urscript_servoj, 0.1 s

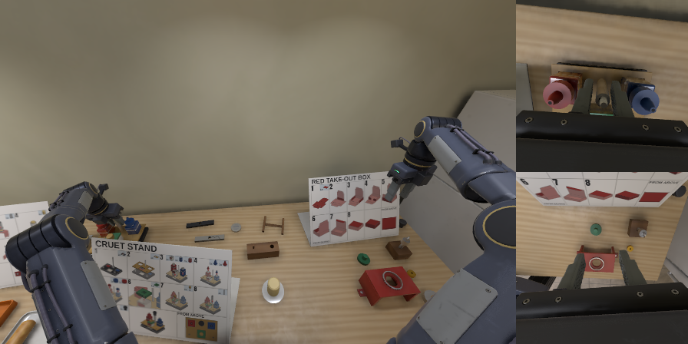R joints 27 26 16 56 -26 94 -29, 491 -457 326, -1 0 -100, 22 -97 0, 48. L joints 36 53 -5 41 -4 61 -34, 578 599 94, 24 2 -97, 9 -100 0, 25. Torso joints 595. Base. Camera 61 -1 744, 80 -1 -60, -1 -100 0
servoj([0.4751, 0.4505, 0.2724, 0.9709, -0.4569, 1.6456, -0.5137]) # right
rq_move(143) # right
servoj([0.6201, 0.9315, -0.0886, 0.7176, -0.0728, 1.0733, -0.5860]) # left
rq_move(197) # left
set_torso([0.595])
set_base([0.000, 0.000, 0.0000])

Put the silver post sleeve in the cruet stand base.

servoj([0.6176, 0.9309, -0.0905, 0.7185, -0.0750, 1.0742, -0.5845]) # left
rq_move(182) # left
set_base([0.000, 0.000, 0.0001])
